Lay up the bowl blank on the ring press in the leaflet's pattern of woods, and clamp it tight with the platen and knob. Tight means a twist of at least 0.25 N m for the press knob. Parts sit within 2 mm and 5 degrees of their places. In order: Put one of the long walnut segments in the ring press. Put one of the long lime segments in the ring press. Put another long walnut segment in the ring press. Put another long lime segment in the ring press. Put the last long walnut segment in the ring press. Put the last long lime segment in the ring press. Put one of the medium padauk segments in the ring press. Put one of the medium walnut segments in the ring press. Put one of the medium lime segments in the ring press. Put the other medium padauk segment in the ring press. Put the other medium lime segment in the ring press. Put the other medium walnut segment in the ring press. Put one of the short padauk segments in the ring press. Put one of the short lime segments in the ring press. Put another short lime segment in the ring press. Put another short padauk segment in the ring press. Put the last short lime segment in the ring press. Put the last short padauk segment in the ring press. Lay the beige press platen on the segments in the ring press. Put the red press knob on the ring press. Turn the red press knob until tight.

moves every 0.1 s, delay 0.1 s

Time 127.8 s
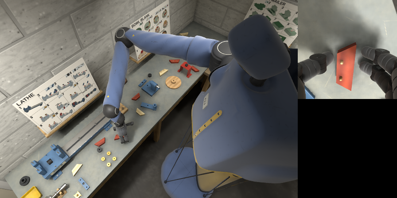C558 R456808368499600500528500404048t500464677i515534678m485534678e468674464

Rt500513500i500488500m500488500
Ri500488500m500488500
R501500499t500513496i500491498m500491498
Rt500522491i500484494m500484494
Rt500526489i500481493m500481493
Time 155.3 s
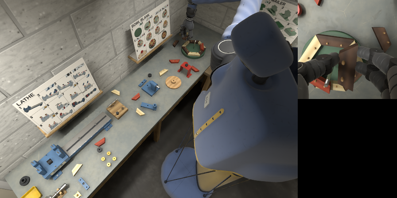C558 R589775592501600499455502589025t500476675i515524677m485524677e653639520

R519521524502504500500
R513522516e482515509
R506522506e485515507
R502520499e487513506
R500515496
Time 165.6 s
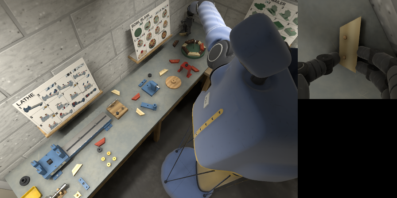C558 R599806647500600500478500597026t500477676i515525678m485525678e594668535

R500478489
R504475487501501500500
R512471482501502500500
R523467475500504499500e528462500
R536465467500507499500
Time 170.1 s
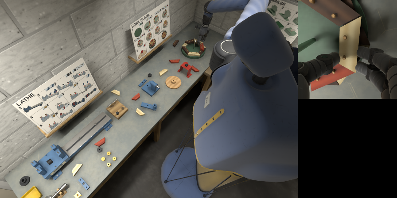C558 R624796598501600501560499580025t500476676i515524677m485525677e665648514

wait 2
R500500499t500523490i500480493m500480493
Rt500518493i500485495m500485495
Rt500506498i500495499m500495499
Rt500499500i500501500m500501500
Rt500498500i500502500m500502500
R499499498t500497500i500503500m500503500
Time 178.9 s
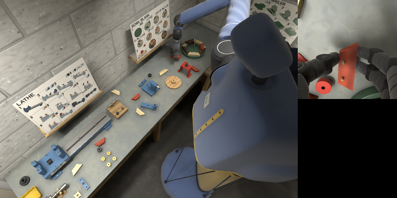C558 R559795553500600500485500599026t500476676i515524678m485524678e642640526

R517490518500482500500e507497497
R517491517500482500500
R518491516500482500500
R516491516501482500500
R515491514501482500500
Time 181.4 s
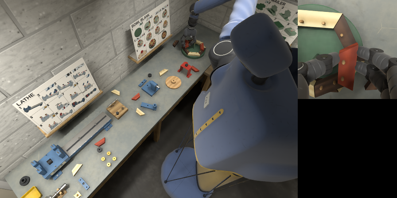C558 R591790584499600501401499510026t500476676i515524678m485524678e646627522

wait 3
R499498499
hold
hold
R499499499
hold
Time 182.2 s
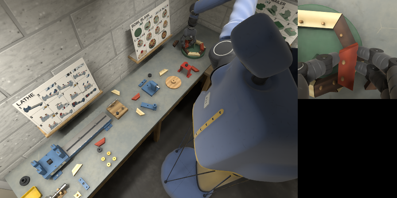C558 R590790584498600501401498510026t500476676i515524678m485524678e645627523

hold
R500500499
R500502499
R500503499
R501503499
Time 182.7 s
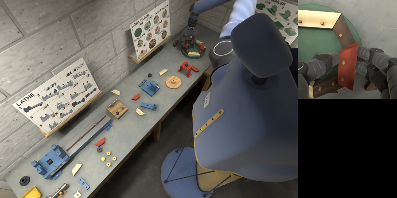C558 R590791584498600501401498510026t500476676i515524678m485524678e645628523

R501504499
R501504499
R501503499
R500502499500500500500
R500502499
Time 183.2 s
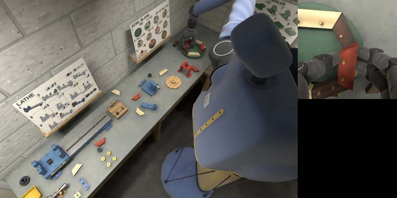C558 R591794584499600501401498511026t500476676i515524678m485524678e643629524

R500502499t500522492
R500502498
R500502498
R500502499
R500502499
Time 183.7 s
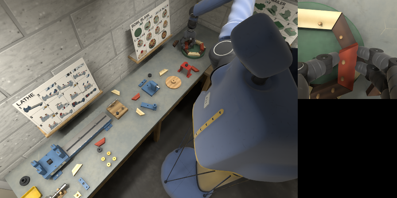C558 R591796584498600501401498510026t500476676i515524678m485524677e643630524

Rt500521492i500481493m500482494
R500502499
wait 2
R500501499
Rt500516494i500486495m500486495
Rt500506499i500495499m500495499
Rt500499500i500501500m500501500
Rt500498500i500502500m500502500
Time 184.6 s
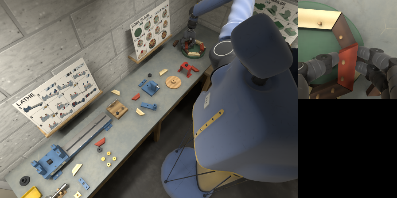C558 R591796584498600501401498510028t500474677i515525678m485525678e642630524

R500500498t500497500i500503500m500503500
Rt500497499i500505500m500504500
Rt500495500i500506501m500506501
Ri500506501m500506501
Ri500506501m500506501
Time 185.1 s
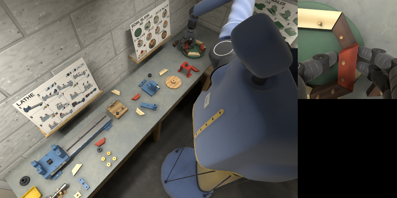C558 R591796584498600501401498511037t500469676i515529677m485528677e642630524

Ri500502500m500506501
Ri500499500m500506501
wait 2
R499494499
R499488499
R500480499m500499500
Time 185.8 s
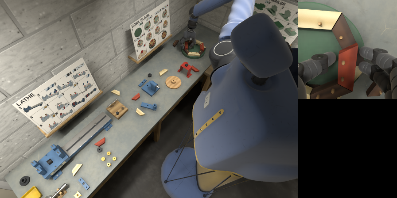C558 R591796584498600501401498510042t500468676i515531678m485534678e643630524

R499474498m500497500e506495497
R497472495500498500500e507495496
R493474492499496500500m500498500
R489480487499492500500
R483486481500487500500m500499500
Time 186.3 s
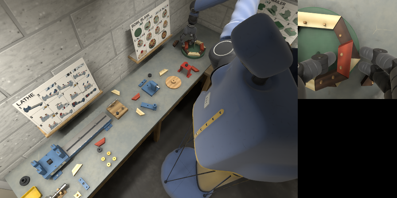C558 R589782582498600501400498506041t500468676i515531678m485532678e649623520

R480492478500483499500
R480494477500481499500
R480496478500481500500
R483498479500481500500i500501500
R484499480500481500500e491503505
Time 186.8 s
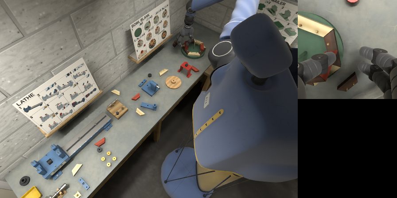C558 R578779571499600501404499473041t500468676i515531678m485531678e646619521

R486499481500482500500t500499500m500501500
R486499482500482500500
R487499482500481500500t500499500i500501500
R487499482500482500500m500501500
R488499482500482500500t500499500i500501500m500501500
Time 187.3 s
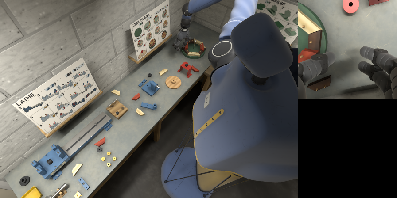C558 R571779562499600501417500444042t500467676i515532678m485532678e643618522

R487499483500481500500
R488500483500481500500t500499500i500501500m500501500e491505505
R488500483500482500500t500499500e492506505
R488500483500482500500t500499500i500501500m500501500e490504505
R489500483500481500500t500499500i500501500m500501500e489503505
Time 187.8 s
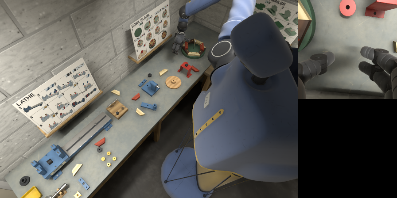C558 R564780552499600501445500416045t500465676i515533678m485533678e639618524

R488500483500481500500t500499500i500501500m500502500e490504504
R487499483500482500500t500499500i500501500
R487500483500482500500t500499500i500501500
R487499483500481500500i500501500
R486500482500481500500t500499500i500501500
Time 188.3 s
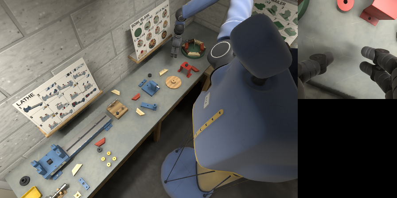C558 R558780545499600500475500403048t500464676i515534678m485535678e635618525

R485501482500481500500i500501500
R485503482500481500500
R486504483500482500500
R486506482500482499500t500499500i500501500m500501500e487513507
R486507482500481500500
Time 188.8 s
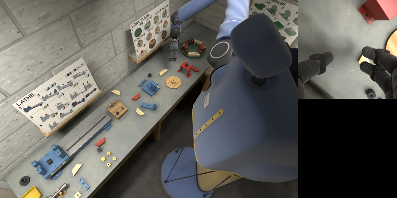C558 R549782535499600500514500401049t500463676i515535678m485535678e628622528

R485508482500481500500
R486508483500481500500
R486508483500482500500t500499500i500501500m500501500
R486509483500483500500
R488509484500484500500
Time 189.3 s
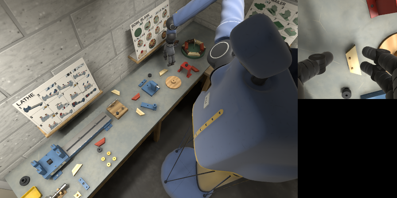C558 R540788526500600500548500412051t500462676i515536678m485536678e620628531

R490507486500486500500
R492505489500489500500
R494503492500492500500
R497501495500495500500
R499500497
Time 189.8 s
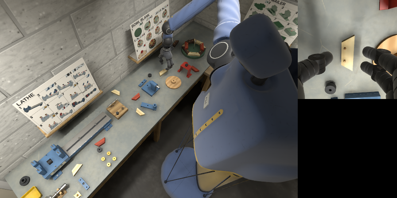C558 R535792520500600500566500425052t500462676i515536678m485536678e615632533

R500499498
hold
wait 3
R502498498
hold
hold
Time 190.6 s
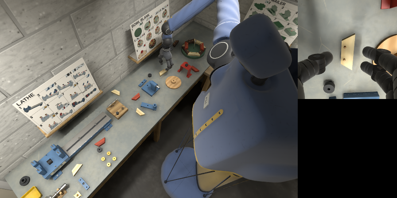C558 R535792520500600499566499425052t500462676i515536678m485536678e615632533

hold
R502503500
R503508501501500501500i500499500m500499500
R504514501t500501500
R504518500t500500501
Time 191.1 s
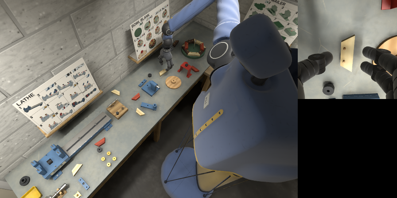C558 R536794520500600500566500425052t500462676i515536678m485536678e614633533

R503519500t500503499i500497499m500497499
R502517500t500501500i500499500m500499500
R502515499
R501513498
R501510499t500501500
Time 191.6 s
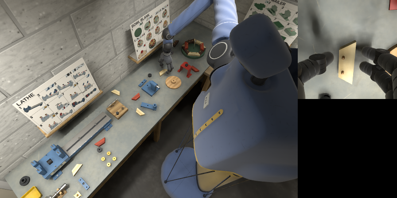C558 R537805521499600500566500425049t500463677i515535678m485535678e609638534

R501508499t500501500
hold
hold
hold
Rt500504500i500496500m500496500
Rt500512500i500488500m500488500
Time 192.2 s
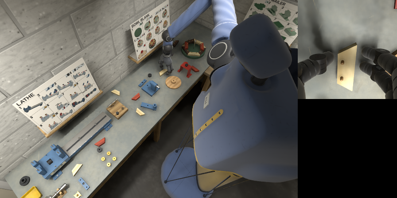C558 R537808521499600500566500425048t500464677i515535678m485534678e608639535

Rt500512500i500488500m500488500
Rt500503499i500497499m500497499
Rt500512496i500491497m500491497
Rt500523491i500482494m500483494
R501499499t500529487i500477492m500478492
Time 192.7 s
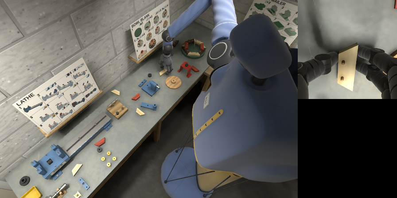C558 R537808521499600500566501425027t500475676i515525677m485525677e608640535

Rm500478492
Ri500477492m500477492
Rt500527488
hold
R501498499
R501493499
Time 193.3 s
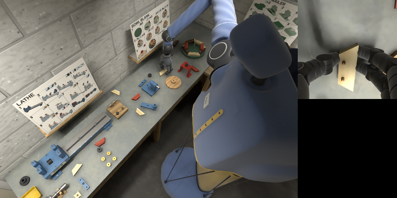C558 R537808521499600500566501425025t500476675i515525677m485524677e608640535

R500488499
R500481499
R502475500e512492497
R507475505500504500500t500526489i500478492m500478492
R512479510500508500500
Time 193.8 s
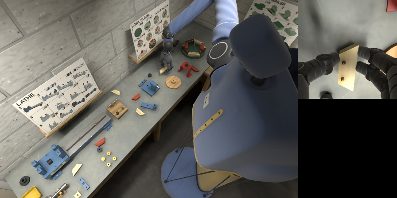C558 R538798522499600500565501424025t500476675i515525677m485524677e614634533

R519483518500512500500
R523487522500516500500
R526490524500518500500
R527491523499518500500
R527491522500518500500e518488494
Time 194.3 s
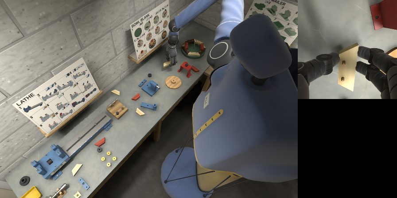C558 R548793532499600500543501410025t500476675i515525677m485524677e622626530

R528490523500518500500
R527490521500518501500
R527491519500518500500
R527491518500518500500
R526492517500518500500
